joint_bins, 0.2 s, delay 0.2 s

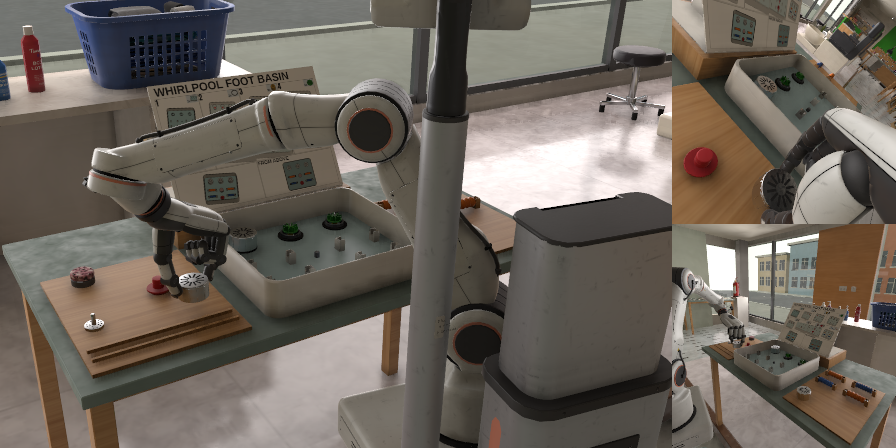R joints -58 23 89 -69 110 91, 445 369 69, 1 -3 -100, 47 -88 3, 31, tips 21 30 176, 21 102 178, 9 62 94, -14 58 83, -30 58 75. Torso joints 347. Base. Camera -795 582 754, 84 -34 -42, -36 -93 2

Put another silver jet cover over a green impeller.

128 124 131 127 124 123 31 128 128 128 128 128 128 128 129 127 128 129 127 128 128 127 128 128 128 128
